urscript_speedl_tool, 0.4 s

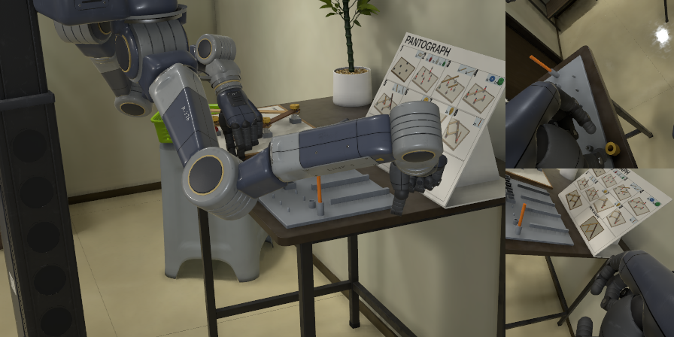R 203 495 1232, -8 95 30, 33 -26 91, 16, tips 18 25 107, 17 69 107, 6 43 74, -10 40 66, -22 39 60. L -67 554 1684, 0 100 0, -42 0 91, 10, tips 16 -29 123, 16 -63 124, 6 -43 73, -10 -40 65, -21 -39 59. Base. Camera 629, -2 33 94, 100 6 0

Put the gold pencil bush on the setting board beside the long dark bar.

speedl(in_tool([0.000, 0.000, 0.000, 0.00, 0.00, 0.00]), a=5) # right
rq_move(212) # right
set_thumb([0.000, 0.000, 0.000]) # right
set_index([0.000, 0.000, 0.000]) # right
set_middle([0.000, 0.000, 0.000]) # right
set_ring([0.000, 0.000, 0.000]) # right
set_little([0.000, 0.000, 0.000]) # right
speedl(in_tool([-0.007, -0.001, 0.035, 0.01, -0.01, -0.01]), a=5) # left
rq_move(212) # left
set_thumb([-0.002, 0.010, 0.002]) # left
set_index([-0.002, -0.010, 0.002]) # left
set_middle([0.000, 0.000, 0.003]) # left
set_ring([0.000, 0.000, 0.000]) # left
set_little([-0.001, 0.000, 0.003]) # left
set_base([0.000, 0.000, 0.000])
